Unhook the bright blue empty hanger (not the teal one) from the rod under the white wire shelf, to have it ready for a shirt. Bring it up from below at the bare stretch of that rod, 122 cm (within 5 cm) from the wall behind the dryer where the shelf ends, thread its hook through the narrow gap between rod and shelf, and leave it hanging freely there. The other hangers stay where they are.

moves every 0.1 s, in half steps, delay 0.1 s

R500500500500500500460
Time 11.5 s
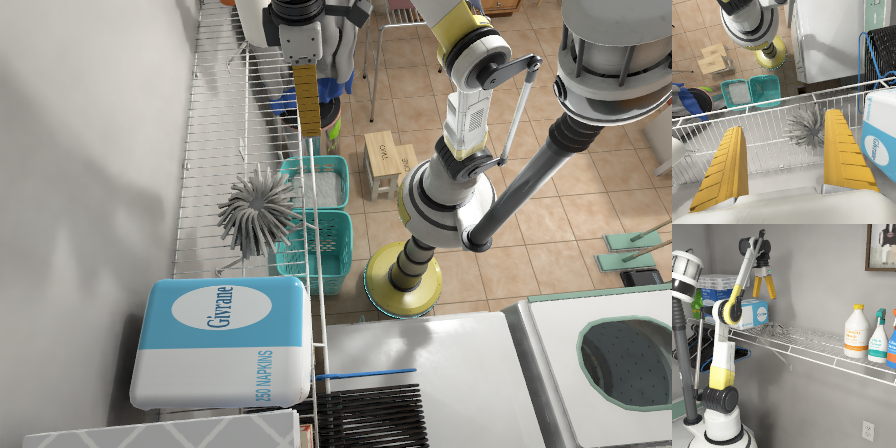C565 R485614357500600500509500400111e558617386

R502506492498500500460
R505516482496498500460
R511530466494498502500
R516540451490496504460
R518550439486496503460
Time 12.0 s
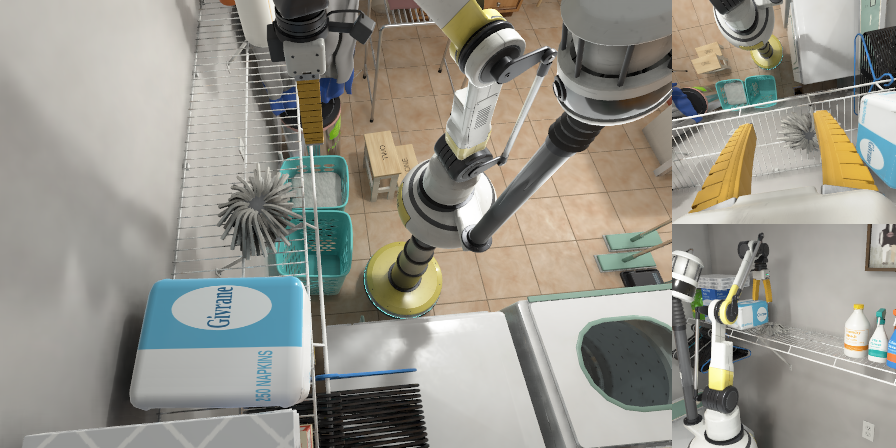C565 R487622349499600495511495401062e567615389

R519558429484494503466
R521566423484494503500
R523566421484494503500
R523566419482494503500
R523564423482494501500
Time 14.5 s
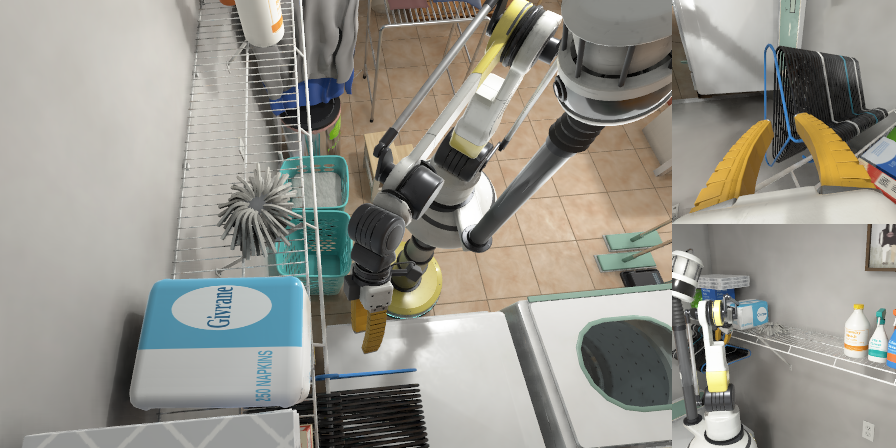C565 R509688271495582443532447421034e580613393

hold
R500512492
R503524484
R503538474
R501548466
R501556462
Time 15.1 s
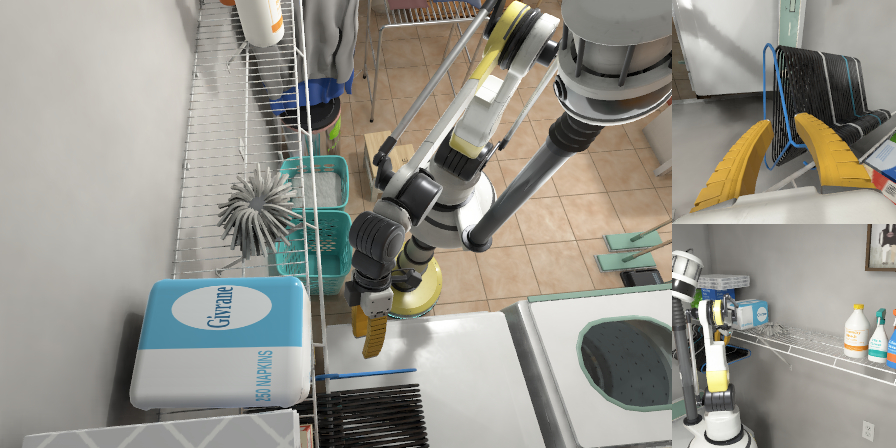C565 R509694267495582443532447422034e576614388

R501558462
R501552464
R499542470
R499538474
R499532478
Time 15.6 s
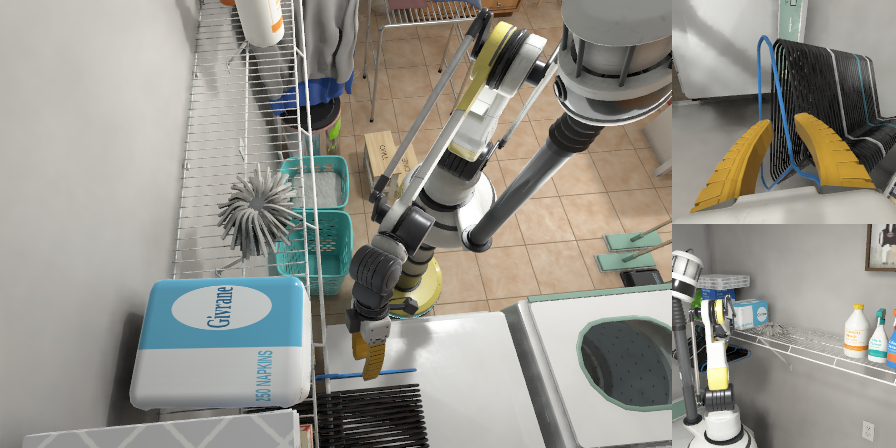C565 R509709257495582443532447422034e570616378

R499524482
R498514488
R498508496
hold
hold
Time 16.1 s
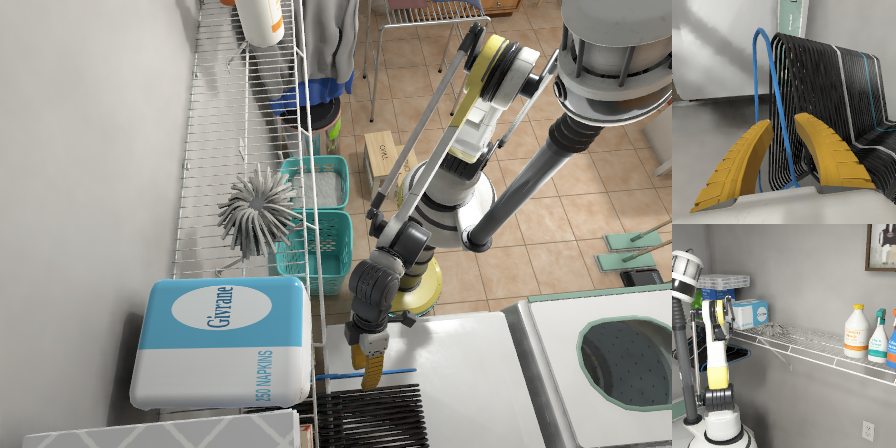C565 R509713254495582443532447421034e568617375

hold
R500500500500500500466
hold
hold
hold
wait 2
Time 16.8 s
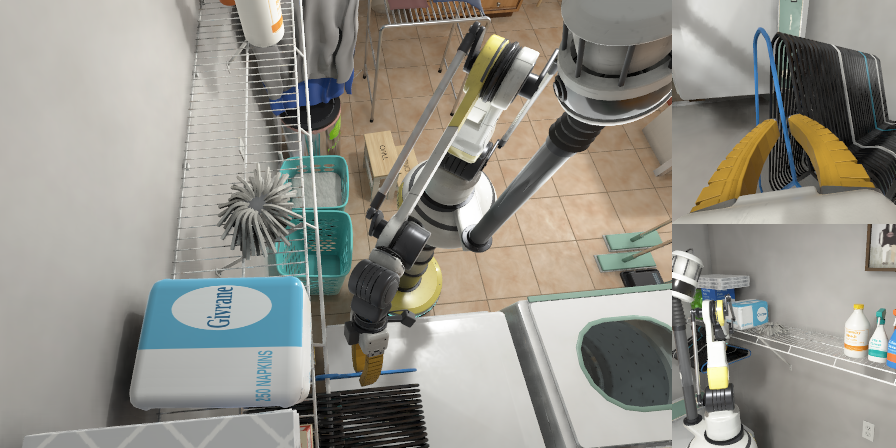C565 R509712254495582443532447422005e568617375

hold
hold
R502488500
R502476500
R504470500
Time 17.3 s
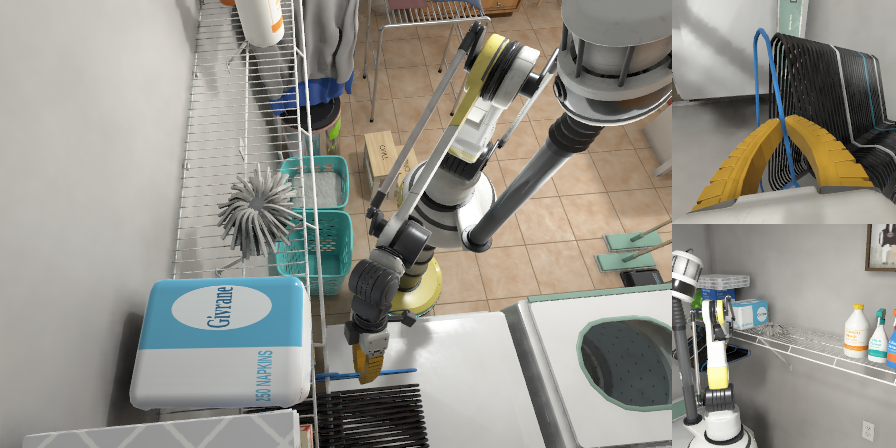C565 R509710254495582443532447421004e569617376

R508468500
R512470500
R518472501
R528476503
R536482505
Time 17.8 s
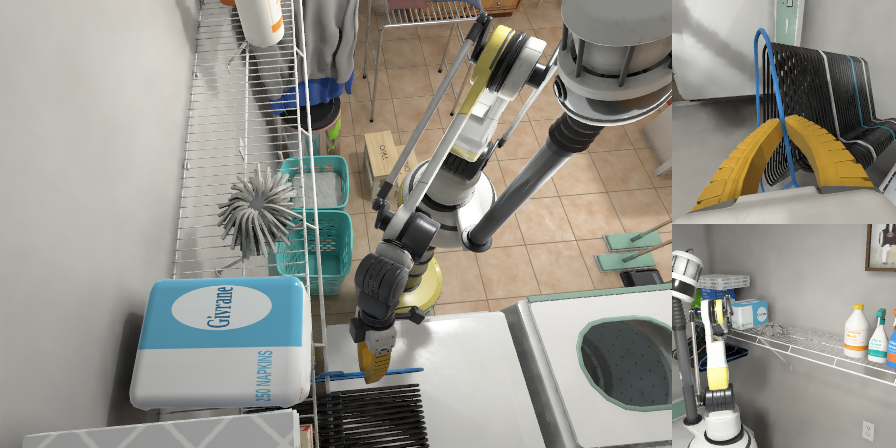C565 R513702255495582443532447421004e572615380

R539502516
R537522527
R525536535
R513540539
R503530530
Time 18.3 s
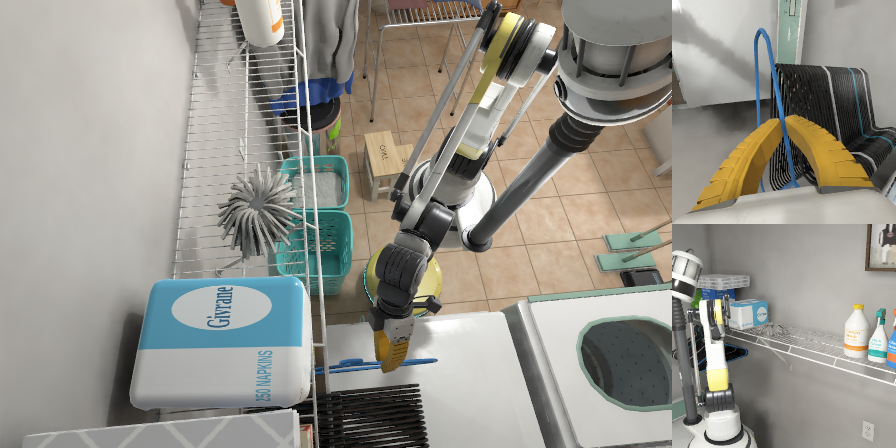C565 R521708262495581442532447422004e576614386

R501518518
hold
R502502502
hold
hold
R497506516
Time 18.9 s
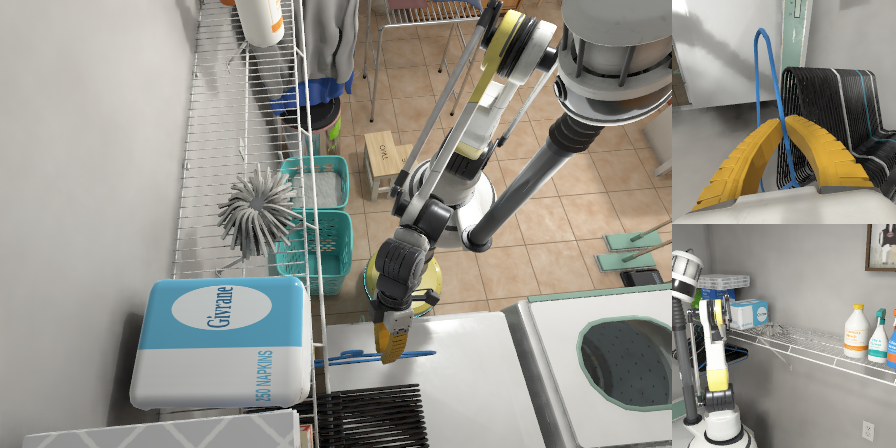C565 R521710264495582443532447421004e576614387

R495514534
R494520558
R491524578
R489528592
R486530602
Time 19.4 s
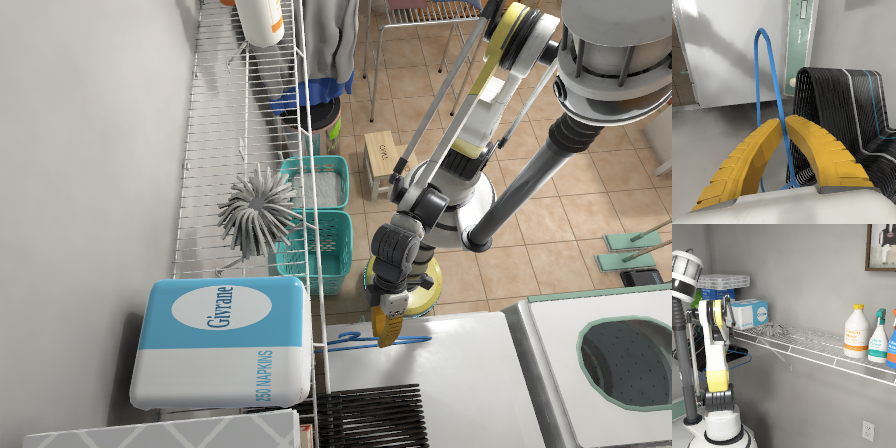C565 R519716280495581442532446422004e581613394

R486528608
R486526612
R486522612
R486520610
R486516610
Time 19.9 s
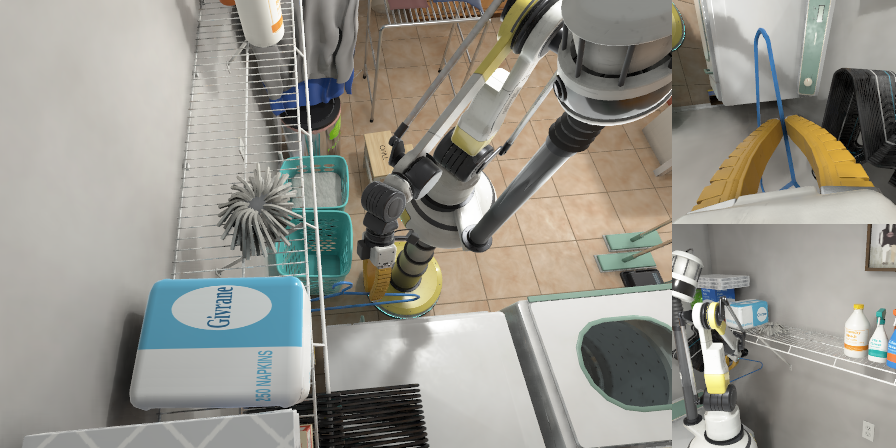C565 R516722309495581442532446422004e591614403

R486514610
R486514610
R488512610
R488510612
R486510612
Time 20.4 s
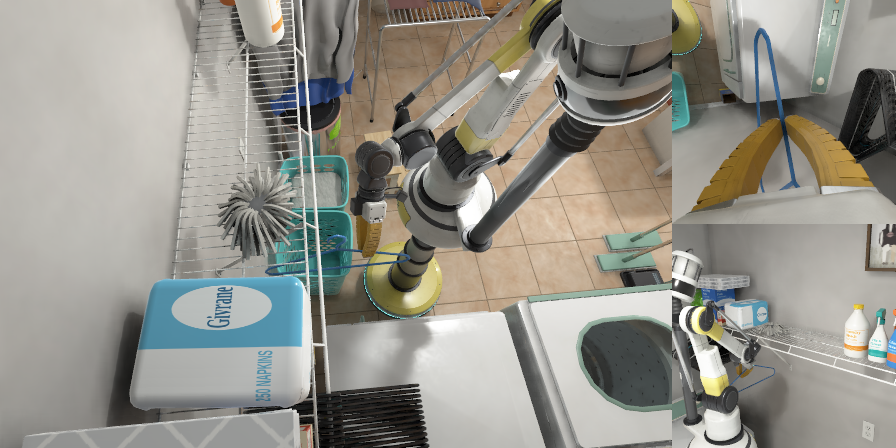C565 R513725335495581441532446422004e602616402

R486510612
R486510612504500500500
R488508610
R488508610
R488508612
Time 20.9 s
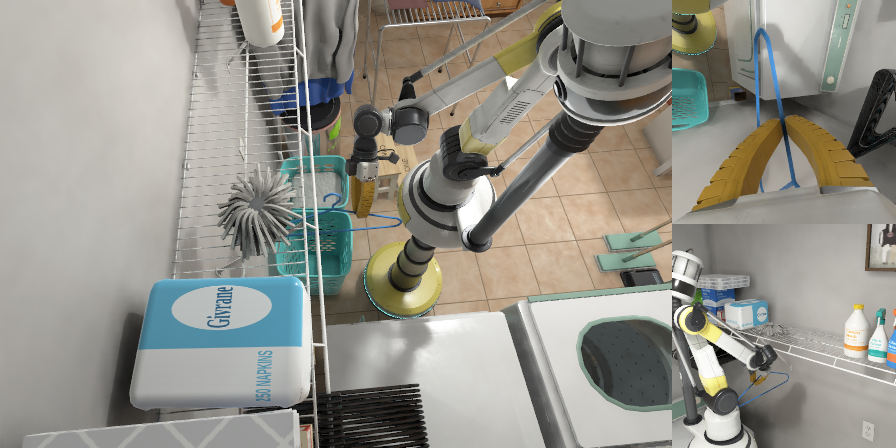C565 R510727365494581441532446423004e600615393

R488508614
R488506614
R490506614
R492502614
R492496612
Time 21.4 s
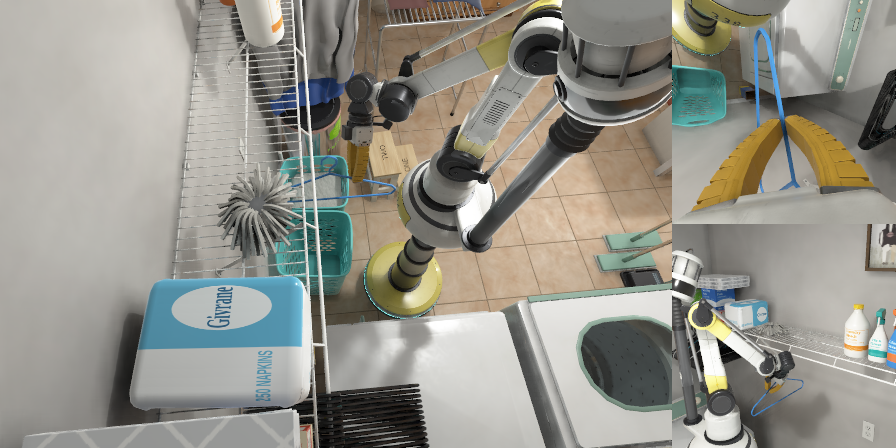C565 R507729394494581441532446422004e585614394

R494480608
R494460600
R495432568
R497412536
R498416510
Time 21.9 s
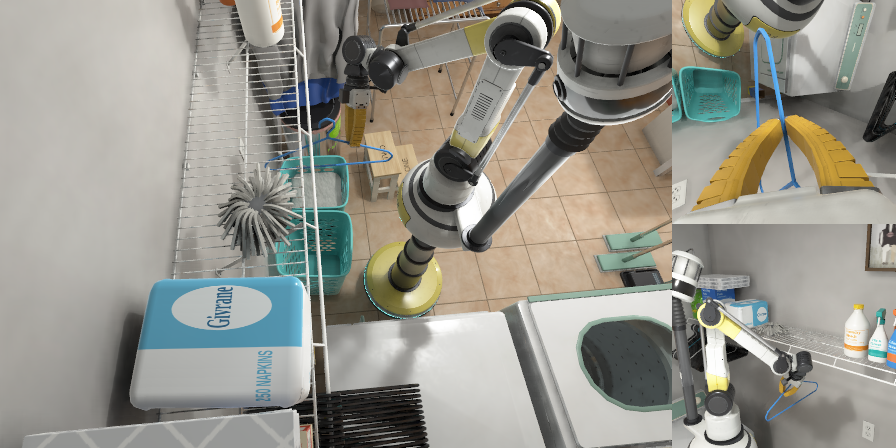C565 R506718418495582442532447422004e584613394

R498434500
R496452502
R496470504
R498486500
hold
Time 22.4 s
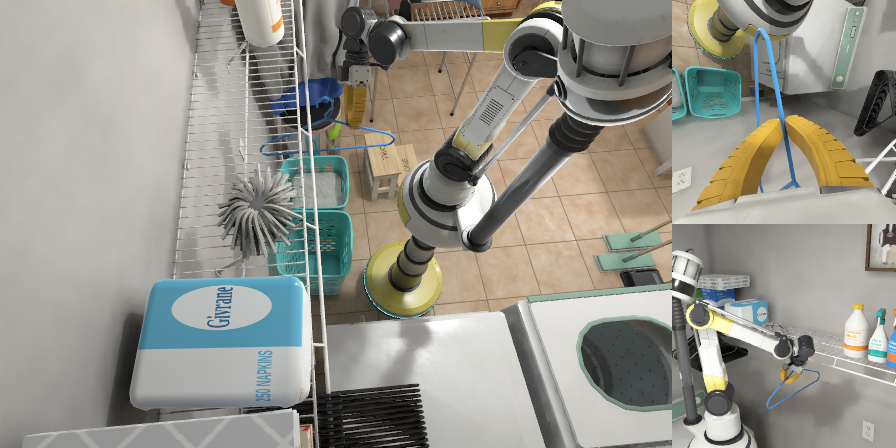C565 R506704419495582443532447422004e588614390

hold
hold
R492490502
R484480501
R474480499
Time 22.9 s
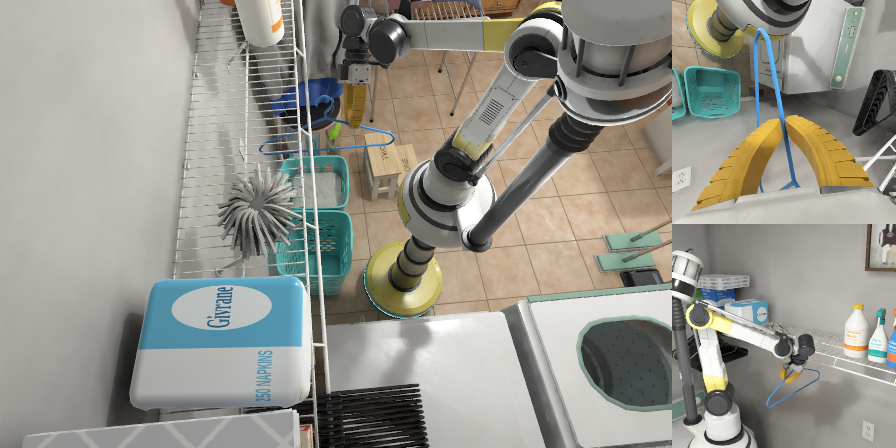C565 R504702418495582443532447422004e588614390

R468490497
R468502497
R472512499
R478520497
R482524497500500502500
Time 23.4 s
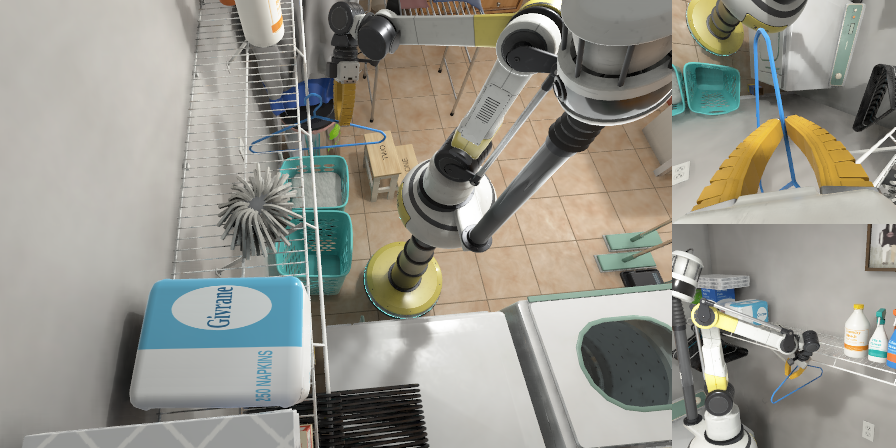C565 R497702418495582442532447422004e583613394

R486524499
R490524500
R496524500
R498524500
R498520500
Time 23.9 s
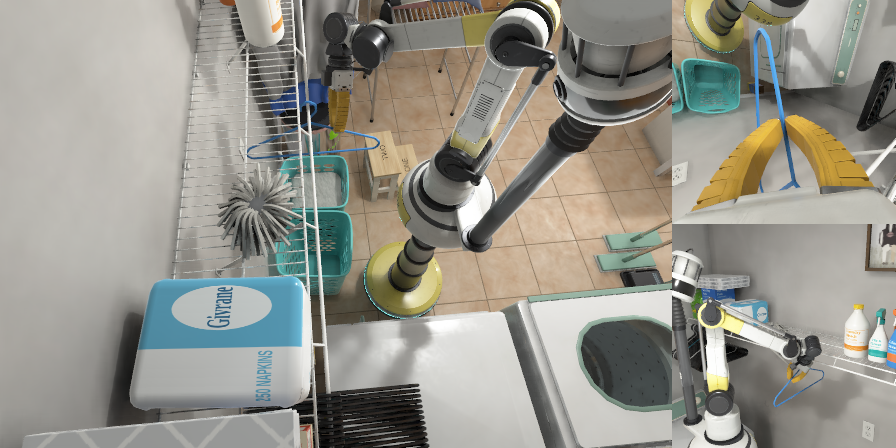C565 R495710417495582442533447422004e579613397

R498514500
R500508500
hold
hold
hold
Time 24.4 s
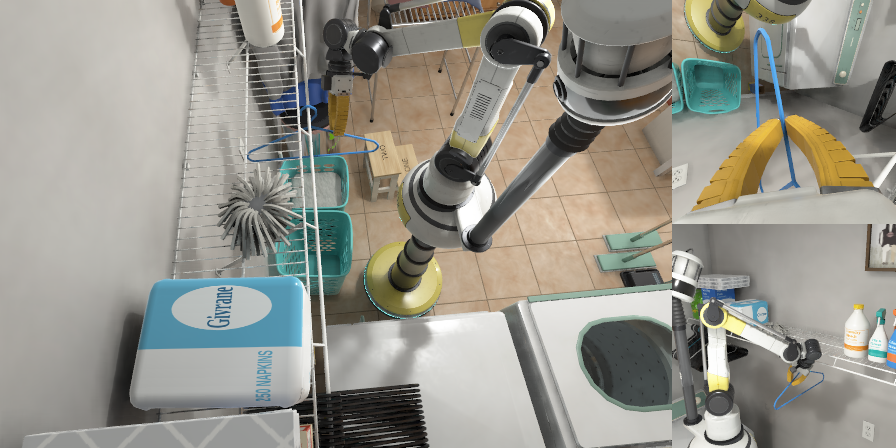C565 R495712417495582443533447422004e579614398

R500500502500500500540
R500500500500500500540
R500500500500500500540
R500500500500500500540
R500500500500500500540
R500500500500500500540
hold
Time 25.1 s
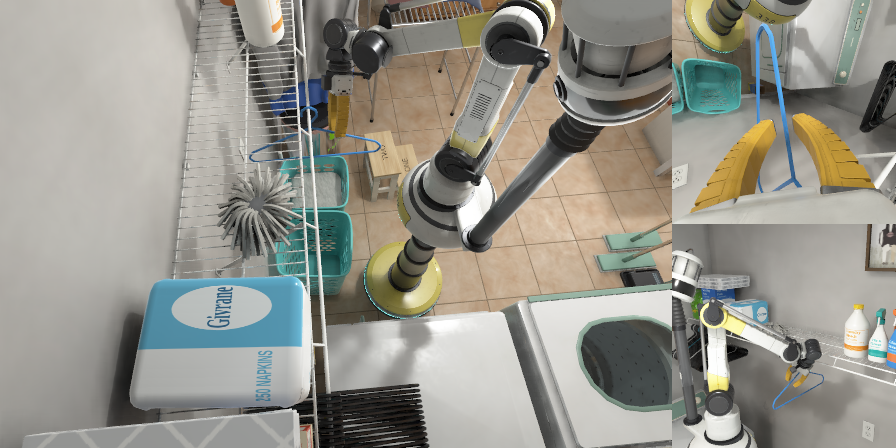C565 R494712418495582443532447422053e579614398

hold
R500498502
R500490508
R501478516
R505460524502500500500
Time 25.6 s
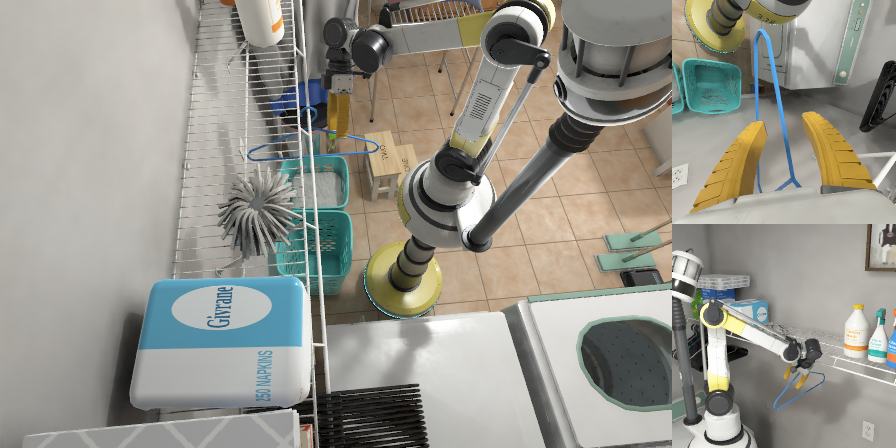C565 R494710419495582443533447422055e579614398

R511448528506502502500
R517438527512504504500
R523436521518504505500
R523444515518504503500
R518456511514504503500
